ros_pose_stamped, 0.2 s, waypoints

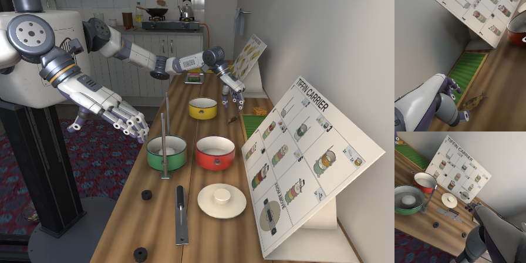R 500 -219 202, 0 0 -100, 96 29 0, 96, tips 15 -35 108, 21 127 109, 4 129 110, -13 129 106, -31 124 85. L 605 383 62, 3 1 -100, -99 16 -3, 28, tips 15 -17 125, 15 -77 126, 6 -44 74, -10 -40 66, -21 -39 60. Base. Camera 867 -586 473, -35 81 -47, 91 41 1
right_pose: {position: {x: 0.4996, y: -0.2194, z: 0.2024}, orientation: {x: -0.594, y: -0.804, z: 0.002, w: 0.000}}
right_gripper: {position: 0.0960}
right_thumb: {thumb_x: 0.0149, thumb_y: -0.0347, thumb_z: 0.1078}
right_index: {index_x: 0.0212, index_y: 0.1275, index_z: 0.1090}
right_middle: {middle_x: 0.0038, middle_y: 0.1288, middle_z: 0.1099}
right_ring: {ring_x: -0.0130, ring_y: 0.1291, ring_z: 0.1058}
right_little: {little_x: -0.0305, little_y: 0.1237, little_z: 0.0851}
left_pose: {position: {x: 0.6046, y: 0.3834, z: 0.0624}, orientation: {x: -0.648, y: 0.762, z: -0.006, w: 0.013}}
left_gripper: {position: 0.0282}
left_thumb: {thumb_x: 0.0148, thumb_y: -0.0171, thumb_z: 0.1247}
left_index: {index_x: 0.0150, index_y: -0.0768, index_z: 0.1258}
left_middle: {middle_x: 0.0059, middle_y: -0.0438, middle_z: 0.0740}
left_ring: {ring_x: -0.0096, ring_y: -0.0397, ring_z: 0.0662}
left_little: {little_x: -0.0213, little_y: -0.0390, little_z: 0.0596}
base: {forward: 0.0000, left: 0.0000, turn_left: 0.000}

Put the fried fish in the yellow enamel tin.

right_pose: {position: {x: 0.4994, y: -0.2195, z: 0.2023}, orientation: {x: -0.595, y: -0.804, z: 0.002, w: 0.000}}
right_thumb: {thumb_x: 0.0149, thumb_y: -0.0349, thumb_z: 0.1076}
right_index: {index_x: 0.0212, index_y: 0.1272, index_z: 0.1092}
right_middle: {middle_x: 0.0038, middle_y: 0.1288, middle_z: 0.1098}
right_ring: {ring_x: -0.0129, ring_y: 0.1292, ring_z: 0.1057}
right_little: {little_x: -0.0306, little_y: 0.1237, little_z: 0.0851}
left_pose: {position: {x: 0.6060, y: 0.3839, z: 0.0564}, orientation: {x: -0.647, y: 0.763, z: -0.012, w: 0.012}}
left_gripper: {position: 0.0274}
left_thumb: {thumb_x: 0.0149, thumb_y: -0.0180, thumb_z: 0.1245}
left_index: {index_x: 0.0147, index_y: -0.0755, index_z: 0.1254}
left_middle: {middle_x: 0.0058, middle_y: -0.0438, middle_z: 0.0741}
left_ring: {ring_x: -0.0096, ring_y: -0.0397, ring_z: 0.0663}
left_little: {little_x: -0.0210, little_y: -0.0394, little_z: 0.0596}
